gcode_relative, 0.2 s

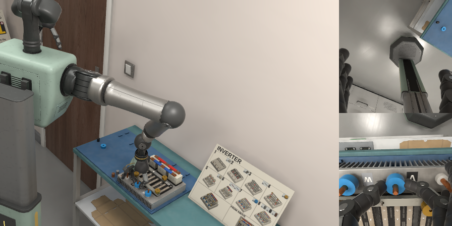R 213 -436 76, 0 0 -100, 39 92 0, 23, tips 0 -21 144, 23 78 145, 0 19 146, -23 78 145. L 438 209 547, 0 0 -100, 0 -100 0, 126, tips 0 76 145, 23 -74 147, 0 -74 147, -23 -74 147. Base. Camera -1084 -878 1239, 84 22 -49, 33 -93 14

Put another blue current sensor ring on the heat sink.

T1 G91 G1 X0.0 Y0.0 Z0.0 A0.0 B0.0 C0.0 S24.0
T1 M100 (thumb) 0.0 -19.0 7.0
T1 M100 (middle) 0.0 28.2 12.1
